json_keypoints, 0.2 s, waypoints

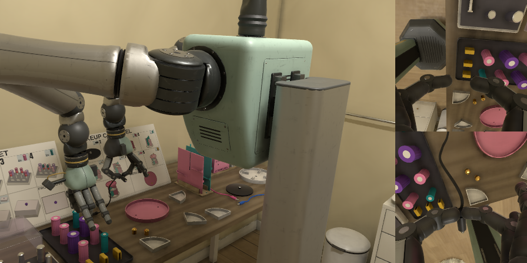R 502 13 1005, -6 -10 -99, -28 -95 11, 1, tips 0 -11 129, 23 79 145, 0 8 131, -23 79 145. L 403 230 990, -6 -3 -100, 99 -10 -6, 22, tips 0 21 129, 23 -101 130, 0 -19 131, -23 -101 130. Base. Camera -386 724 1492, 60 -75 -27, -77 -64 6
{"right": {"points": [509.9, 24.7, 1124.3, 505.2, 23.0, 1004.0, 499.2, 3.2, 1006.3], "thumb": [0.0, -10.6, 129.0], "index": [23.0, 78.8, 144.9], "middle": [0.0, 8.0, 130.7], "ring": [-23.0, 78.8, 144.9]}, "left": {"points": [409.6, 234.1, 1109.8, 423.4, 228.3, 988.8, 381.6, 232.4, 991.2], "thumb": [0.0, 20.8, 129.2], "index": [23.0, -101.4, 130.3], "middle": [0.0, -19.0, 130.8], "ring": [-23.0, -101.4, 130.3]}, "base": [0.0, 0.0, 0.000]}

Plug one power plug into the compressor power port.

{"right": {"points": [510.3, 23.3, 1170.5, 505.1, 21.9, 1050.2, 496.4, 4.0, 1052.4], "thumb": [0.0, -0.9, 122.9], "index": [23.0, 78.4, 145.2], "middle": [0.0, -8.1, 119.7], "ring": [-23.0, 78.4, 145.2]}, "left": {"points": [409.5, 233.8, 1109.9, 423.4, 228.1, 989.0, 381.6, 232.3, 991.3], "thumb": [0.0, 20.7, 129.3], "index": [23.0, -102.4, 129.2], "middle": [0.0, -19.2, 130.9], "ring": [-23.0, -102.4, 129.2]}}
